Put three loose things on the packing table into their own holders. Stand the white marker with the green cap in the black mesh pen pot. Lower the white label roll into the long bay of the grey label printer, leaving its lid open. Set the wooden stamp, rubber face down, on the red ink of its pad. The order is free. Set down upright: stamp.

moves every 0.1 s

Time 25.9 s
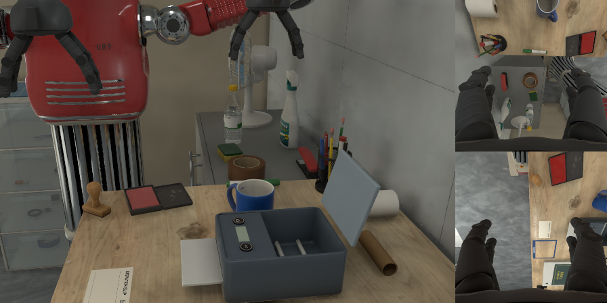C522 R423542437500600500599500512126t518426647i518574647m482574647r482426647e353517461 L521537495500600500401500488126t518574647i518426647m482426647r482574647e547504569

R500499501 L500499501
R500505505501501500500t500504500i500496500m500496500r500504500e495499500
R501514511503504500500t500507500i500493500m500493500r500507500e492499499
R500525518506506500500t500510500i500490500m500490500r500510500e485500499
R501532524508508499500t500510500i500490500m500490500r500510500e482498499
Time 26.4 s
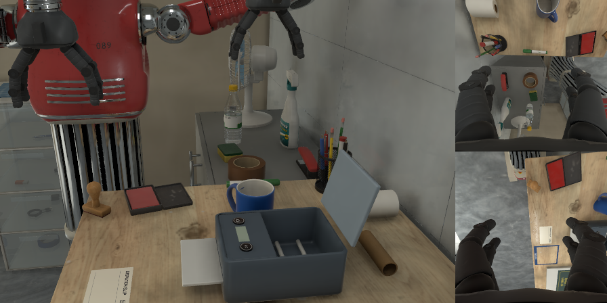C522 R423550442500600505600500506113t518435647i518564647m482564647r482436647e350516461 L521537495500600500401500488126t518574647i518426647m482426647r482574647e547504569

R501541528510510499500t500508500i500490500m500490500r500510500e481502499
R502539528510511499500t500506500i500490500m500490500r500510500e487510498
R502540528511511499500t500505500i500489500m500489500r500511500e491524497
R502540527511512499500t500506500i500489500m500489500r500511500e492531497
R501542525511511499500t500507500i500489500m500489500r500511500e490532499
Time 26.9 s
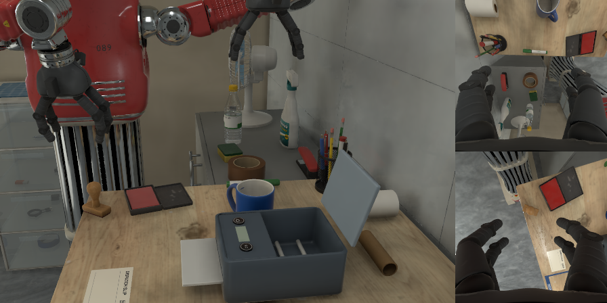C522 R425572457504597523599499486086t518446647i518548647m482548647r482452647e343524460 L521537495500600500401500488126t518574647i518426647m482426647r482574647e547505569

R501543524510511499500t500508500i500489500m500489500r500511500e490532500
R502539520508509499500t500508500i500489500m500489500r500511500e492528501
R501537516506506499500t500508500i500489500m500489500r500511500e495527501
R502528510503503499500t500508500i500495500m500495500r500505500e496520502
R501523507t500508500i500495500m500495500r500504500e498515502
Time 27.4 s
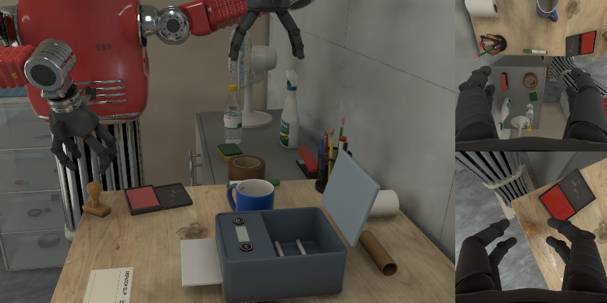C522 R426591465509594533597500474060t518459647i518535647m482535647r482465647e340538460 L521537495500600500401500488126t518574647i518426647m482426647r482574647e547504569

R501513505t500509500e500507501
Rt500504499i500491498m500491498r500509498
R500499500500500500500t500516496i500474492m500474492r500526492
Rt500502500i500501500m500501500r500499500
Rt500500501r500492502
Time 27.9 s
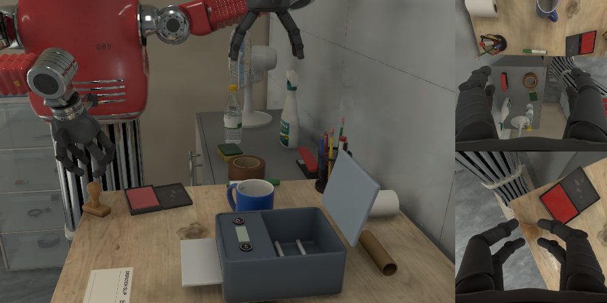C522 R426593466509594533597500474035t518471646i518522645m482522645r482477645e340540460 L521537495500600500401500488126t518574647i518426647m482426647r482574647e547504569

R501502502
R502510502
R502515503t500499500
R502515503t500501500i500499500m500499500r500501500
R501513504t500501500i500499500m500499500r500501500
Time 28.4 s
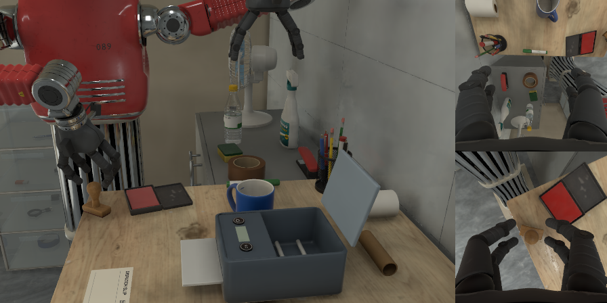C522 R427600467509594533597500474047t518468647i518531647m482531647r482468647e340543461 L521537495500600500401500488126t518574647i518426647m482426647r482574647e547504569

R501512504t500505499i500493499m500493499r500507499
R500508503t500502500i500498500m500498500r500502500
Rt500503499i500496499m500496499r500504499
Rt500500501i500501500m500501500r500499500
hold
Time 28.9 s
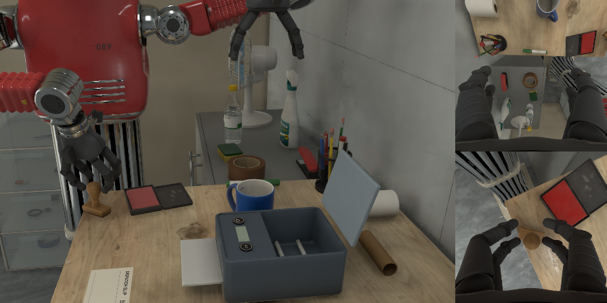C522 R427603467509594533597500474040t518472647i518528646m482528646r482472646e340546461 L521537495500600500401500488126t518574647i518426647m482426647r482574647e547504569

Rt500503501i500497501m500497501r500503501
Rt500507500i500493501m500493501r500507501
Rt500509499i500490500m500490500r500510500
Ri500495500m500495500r500506500
Rt500506500i500494500m500499500r500501500
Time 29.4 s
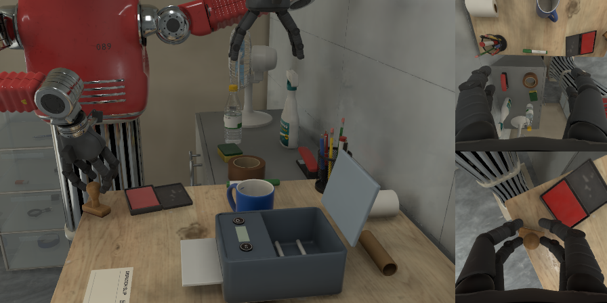C522 R427603467509594533597500474023t518481646i518520647m482522647r482478647e340546461 L521537495500600500401500488126t518574647i518426647m482426647r482574647e547504569

Rt500502500i500498500m500498499r500502499
Rt500502499i500494498m500492498r500508498
Rt500506497i500489495m500485495r500515495
Rt500511495i500482492m500478491r500522491
Ri500486494
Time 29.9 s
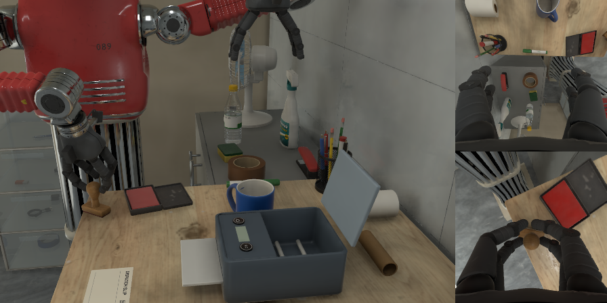C522 R427603467509594533597500474000t518490643i518505641m482521646r482479646e340546461 L521537495500600500401500488126t518574647i518426647m482426647r482574647e547504569

Rt500505498i500492497m500479492r500521492
Ri500497499
hold
hold
hold
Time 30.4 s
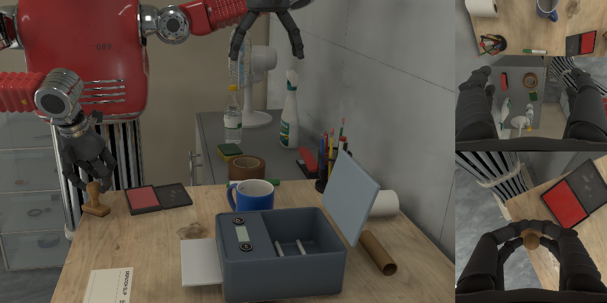C522 R427603467509594533597500474000t518491643i518504641m482521646r482479646e340546461 L521537495500600500401500488126t518574647i518426647m482426647r482574647e547504569

hold
hold
hold
hold
hold
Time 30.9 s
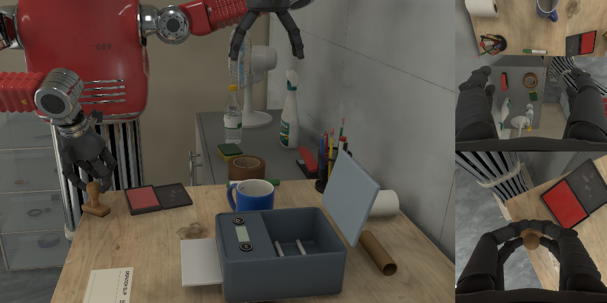C522 R427603467509594533597500474000t518491643i518504641m482521646r482479646e340546461 L521537495500600500401500488126t518574647i518426647m482426647r482574647e547504569

hold
hold
hold
hold
hold
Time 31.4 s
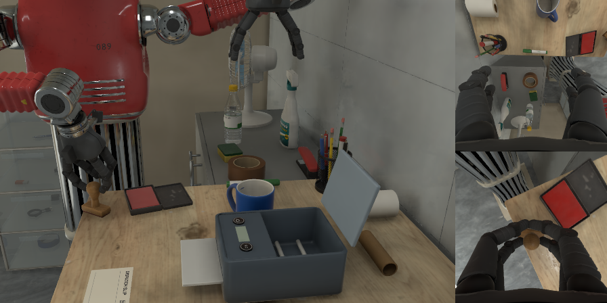C522 R427603467509594533597500474000t518491643i518504641m482521646r482479646e340546461 L521537495500600500401500488126t518574647i518426647m482426647r482574647e547504569

hold
hold
hold
hold
hold
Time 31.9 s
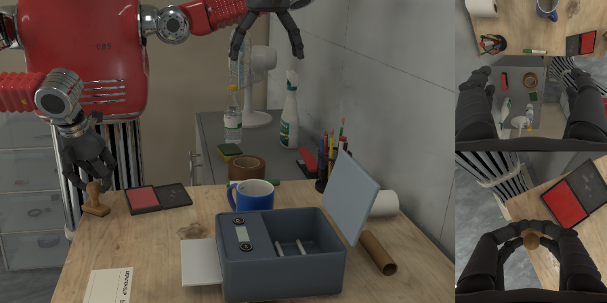C522 R427603467509594533597500474000t518491643i518504641m482521646r482479646e340546461 L521537495500600500401500488126t518574647i518426647m482426647r482574647e547504569

hold
hold
hold
hold
hold
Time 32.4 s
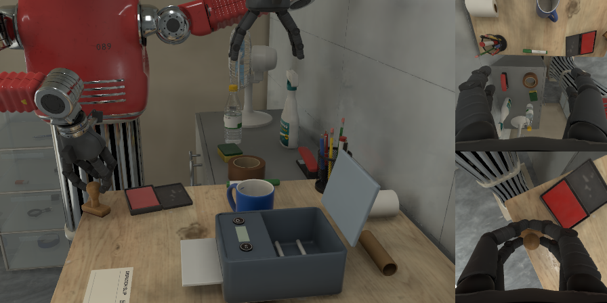C522 R427603467509594533597500474000t518491643i518504641m482521646r482479646e340546461 L521537495500600500401500488126t518574647i518426647m482426647r482574647e547504569

hold
hold
hold
hold
hold
